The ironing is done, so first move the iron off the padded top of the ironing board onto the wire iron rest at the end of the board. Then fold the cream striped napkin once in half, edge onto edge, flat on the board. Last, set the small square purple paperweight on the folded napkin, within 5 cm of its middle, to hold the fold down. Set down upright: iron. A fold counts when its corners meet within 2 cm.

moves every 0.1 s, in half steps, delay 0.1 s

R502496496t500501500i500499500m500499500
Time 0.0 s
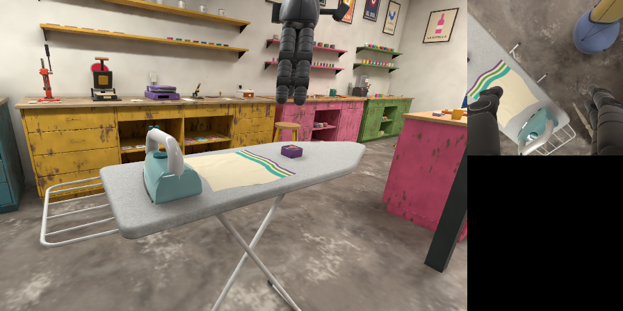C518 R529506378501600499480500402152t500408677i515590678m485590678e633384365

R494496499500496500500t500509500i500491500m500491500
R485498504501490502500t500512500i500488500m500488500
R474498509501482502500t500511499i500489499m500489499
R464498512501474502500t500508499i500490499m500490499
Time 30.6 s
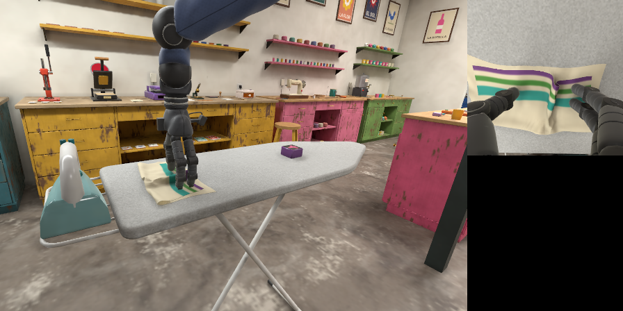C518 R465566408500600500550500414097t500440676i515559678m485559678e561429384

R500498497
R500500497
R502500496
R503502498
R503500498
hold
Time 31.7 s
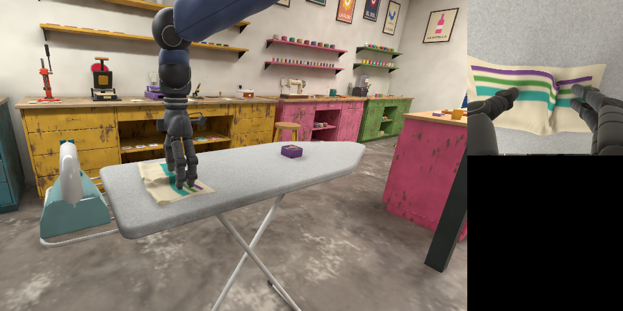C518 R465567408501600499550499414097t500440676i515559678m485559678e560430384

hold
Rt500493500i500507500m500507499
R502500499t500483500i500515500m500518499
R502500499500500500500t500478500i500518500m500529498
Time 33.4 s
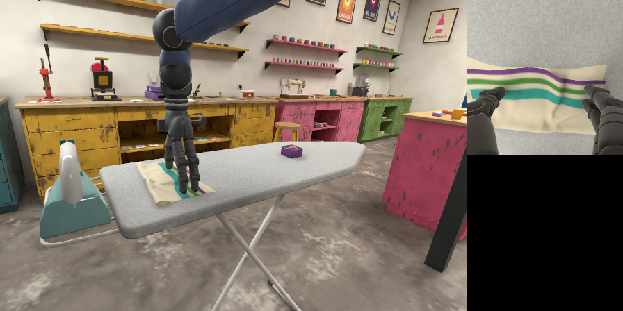C518 R466567409501600499550498413146t500415676i515583678m485583678e561430384

R518496514t500501501
R516498515m500499500
R515498514i500501500
R516496511
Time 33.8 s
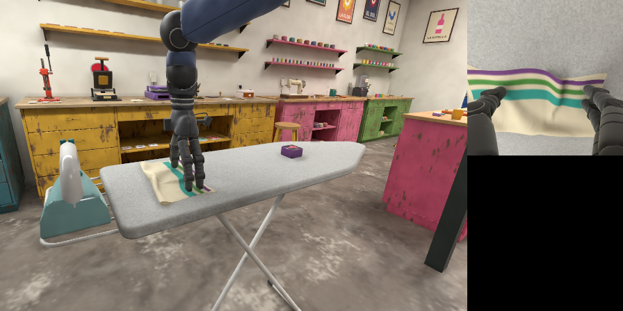C518 R469567412500600499550499413144t500416677i515582678m485582678e564430385

R514496509i500501500
R509498506
Rm500501499
hold
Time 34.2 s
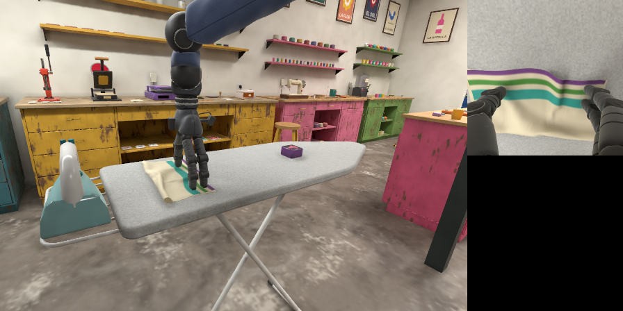C518 R470567414500600499550499413145t500416677i515583678m485583678e565430386

Rm500501500
R502492499
R503478498
R506458501
R515432506
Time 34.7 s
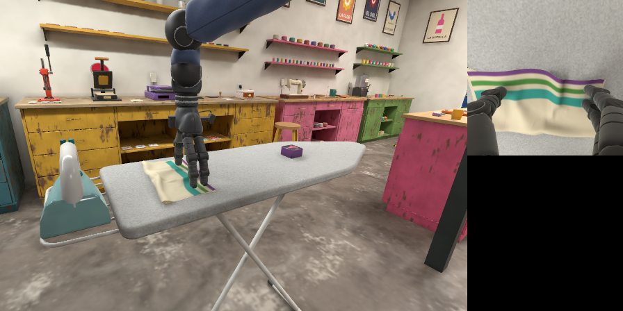C518 R471563414500600499550499413145t500416677i515583678m485583678e567429386

R524420512
R520444507
hold
R500498497
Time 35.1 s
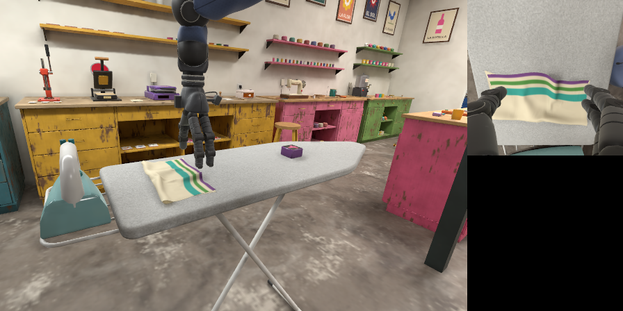C518 R474553416500600499550499413145t500416677i515583678m485583678e572424386

hold
hold
hold
hold
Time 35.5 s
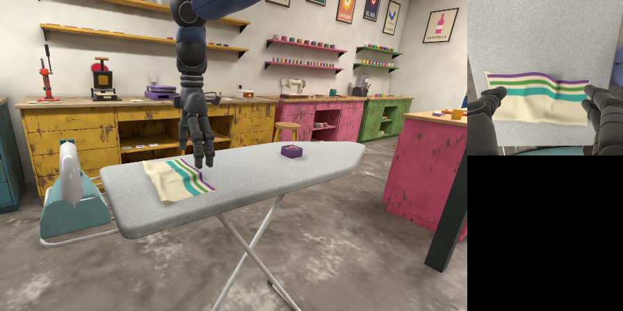C518 R474553416501600499550499413145t500416677i515583678m485583678e571424385

R504496495
R502496496
hold
hold
R508494501t500501500i500499500
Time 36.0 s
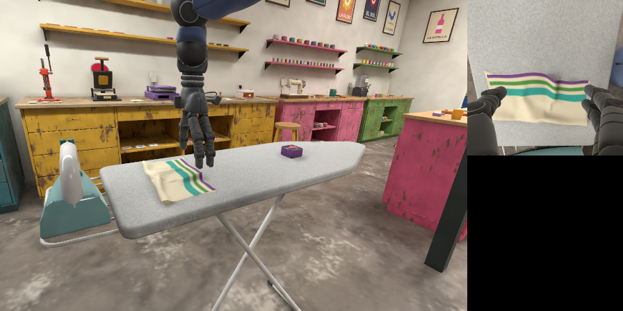C518 R474553416501600499550499413145t500416677i515583678m485583678e571424385

R541486522t500509500i500491500m500491500
R576478546t500512500i500488500m500488500e563520521
R597480560500498500500i500488500m500489500e579526523
R602484564t500506500i500488500m500489500e576524518
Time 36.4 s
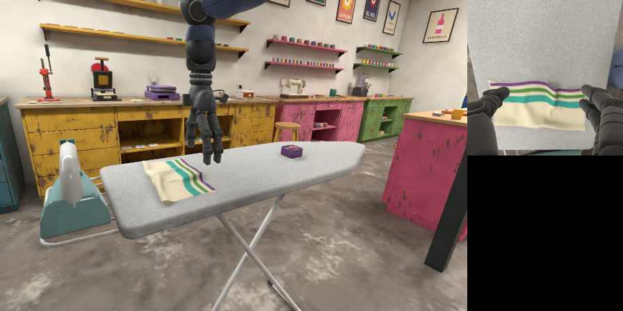C518 R484551423500600499550499413125t500426677i515573678m485574678e584427389

R599486563502496499500t500504500i500488500m500489500
R597486560t500505500i500488500m500489500
R598486562502498499500t500507500i500495500m500490500
R598484562502498499500t500508500i500495500m500496500
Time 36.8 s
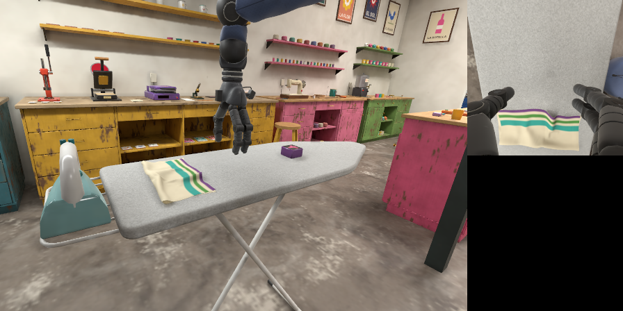C518 R504549436500600499552499415106t500432677i515559678m485561678e602432392

R594486560t500509500m500496500
R589486556502498499500t500499500i500499500m500499500e552544509
R583486551t500501500i500495500m500494500e543544508
R575490544500498497500t500502500i500499500m500498500e530516500
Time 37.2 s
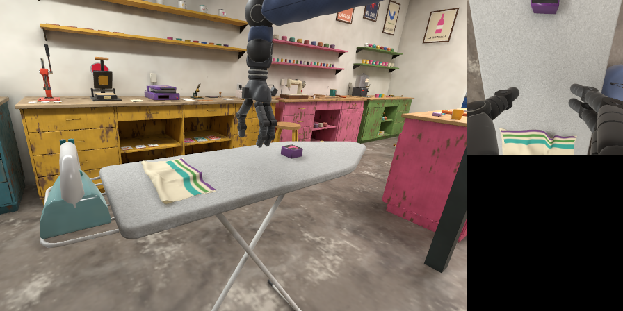C518 R520547448499600499553500415096t500439677i515557678m485557678e613438393

R571488542503498498500t500506499m500499500e514478495
R580484548503498498500t500505500i500498500m500498500e510444487
R591482555t500500499i500501500m500501500e506426481
R600482561502498499500t500501500e505442484
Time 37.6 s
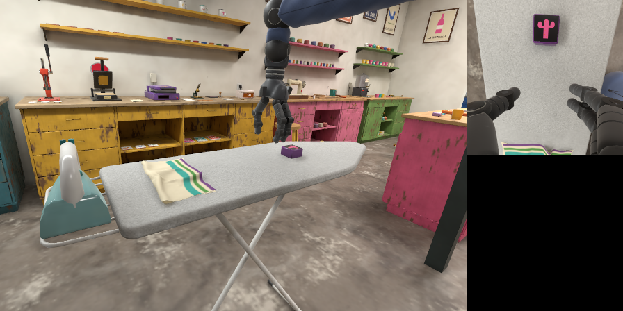C518 R537545459500600499555500416089t500443677i515554678m485554678e621431391

R601488562e511478492
R591508559
R579532549
R553544531
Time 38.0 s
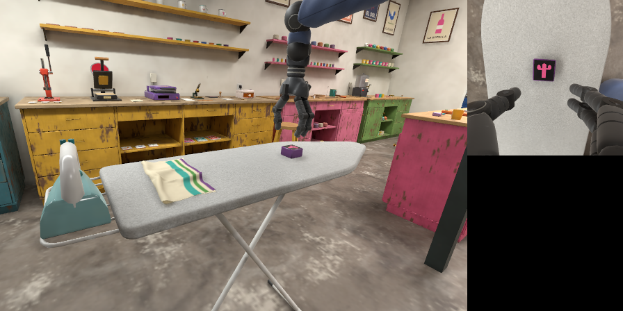C518 R557546472499600499555499417090t500443677i515555678m485555678e625429390

R527540513
R509526498
R504508495
hold
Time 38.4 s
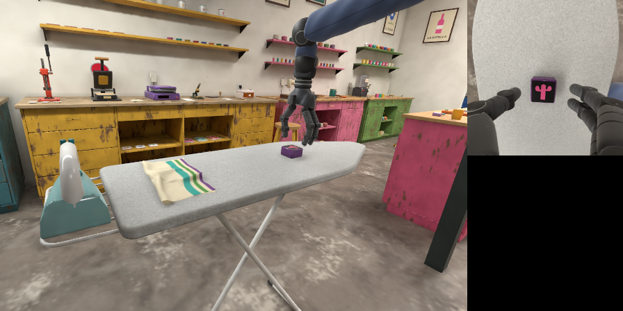C518 R562554476500600499555499417090t500443677i515555678m485555678e625432391

hold
R496510498t500501500i500498500m500499500
R492524499t500505500i500495500m500495500
R492536499t500501500i500499500m500500499
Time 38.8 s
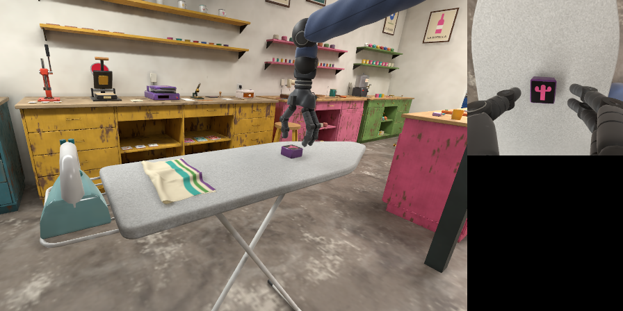C518 R561555476500600500555500417089t500443677i515555678m485555678e624434391

R494538499t500504500i500497500m500497500
R499534498m500498500
R502526496t500506500i500495500m500495500
R501514494t500501500i500499500m500499500
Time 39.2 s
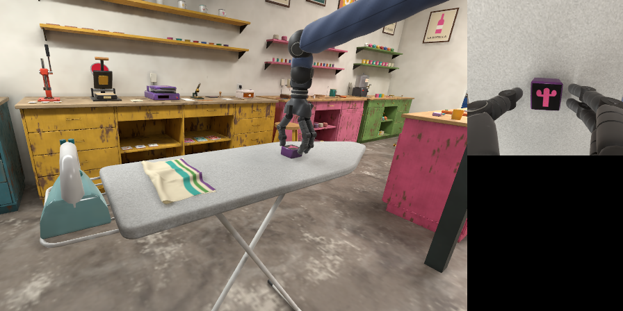C518 R560563477500600499555499417082t500448677i515551678m485551678e623440393

hold
Ri500501500
hold
Rt500504500i500496500m500496500
Rt500505500i500495500m500495500
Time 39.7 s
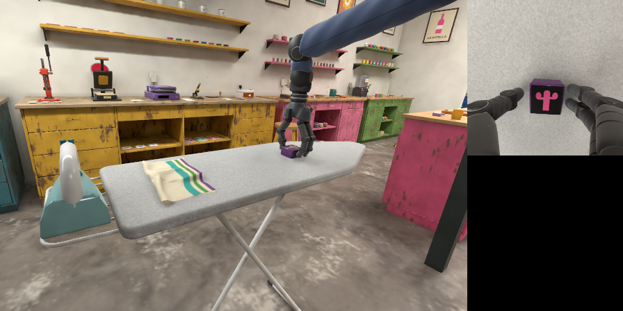C518 R559565477500600500555500417080t500448677i515550678m485550678e623440393

Rt500505500i500495500m500495500
Rt500505500i500495500m500495500
Rt500505500i500495500m500495500
Rt500505500i500495500m500495500
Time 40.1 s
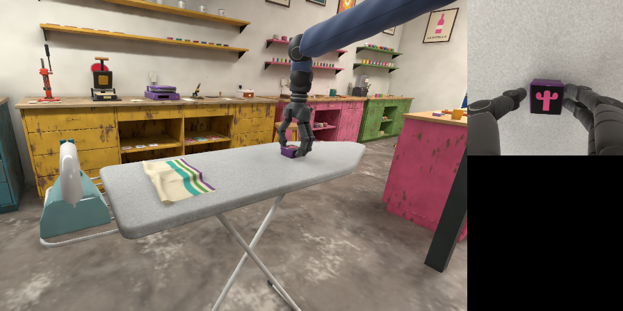C518 R559565477500600500555500417066t500455677i515544678m485544678e623440393

Rt500505500i500495500m500495500
Rt500505500i500495500m500495500
Rt500505500i500495500m500495500
Rt500501500i500499500m500499500
Rt500506499i500496499m500496499
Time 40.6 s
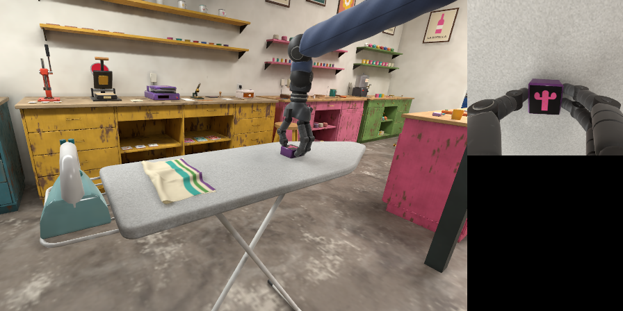C518 R559565477500600500555500417056t500460677i515539678m485539678e623440393

Rt500512497i500492498m500492498
R504492495t500516496i500488498m500488498
R504478495i500489498m500489498
R500460493t500516497i500488498m500488498
R486438485
R468428474
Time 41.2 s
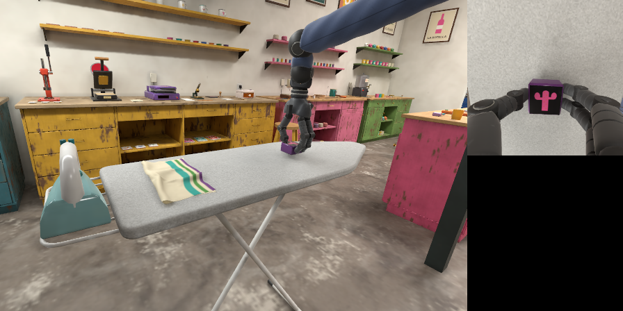C518 R558558476500600500555500417055t500462677i515539678m485539678e623436392

R441444457
R420474440
R408496434
R407498435
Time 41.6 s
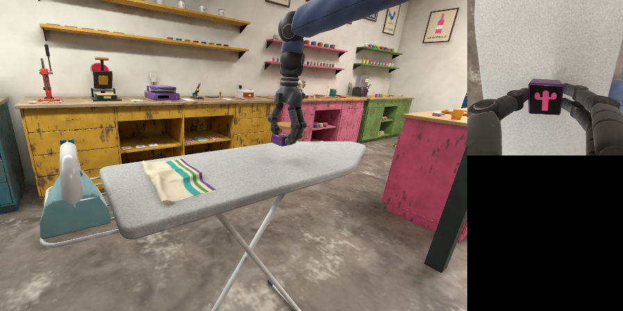C518 R543551465500600500555500417055t500462677i515539678m485539678e619432391

R408498436
R408498434
R408498434500500503500
R408496434
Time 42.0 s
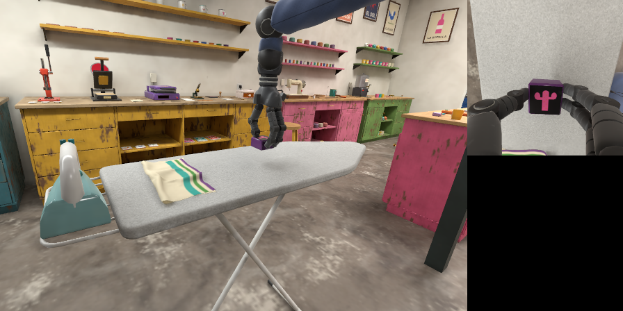C518 R524552453501600500555500417055t500462677i515539678m485539678e610431392

R408498434
R407498435
R407498435
R407496435
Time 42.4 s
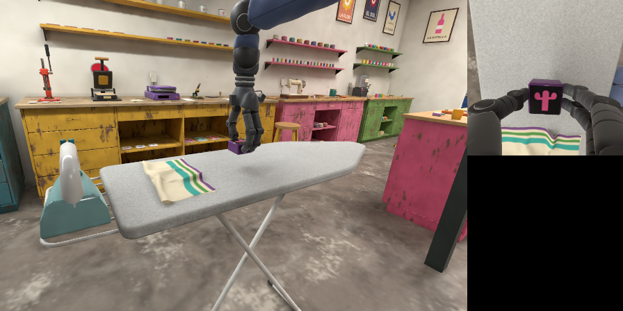C518 R504552439501600500555500416055t500462677i515539678m485539678e595426390

R407496435
R408496436
R408498436
R408498436e420500482
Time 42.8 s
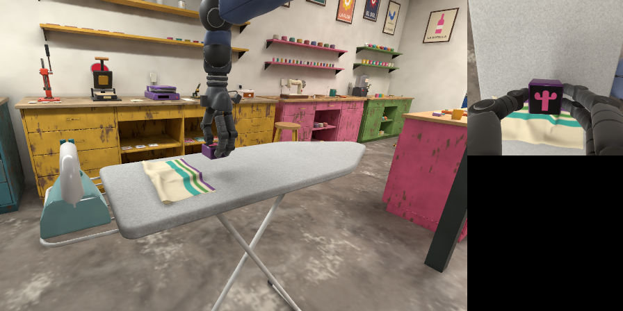C518 R484553426501600500555500416055t500462677i515539678m485539678e578422386

R408498436e419504481
R411500437
R426514448
R449530461
